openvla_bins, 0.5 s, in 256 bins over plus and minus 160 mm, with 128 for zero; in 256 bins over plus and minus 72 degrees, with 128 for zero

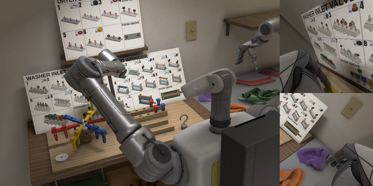R 528 -139 1563, 8 90 42, -46 -34 82, 104, tips 9 -10 133, 25 112 135, 7 113 135, -11 113 131. L -240 27 1543, 7 91 40, 99 -1 -15, 4, tips 16 -36 134, 18 -63 135, 7 -49 67, -11 -47 60. Base. Camera 826, -8 -90 -42

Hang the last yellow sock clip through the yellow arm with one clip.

128 128 128 128 128 128 255 128 128 128 128 128 128 128 128 128 128 128 128 130 146 136 128 128 128 0 128 128 128 128 128 128 128 128 128 128 128 128 128 128 128
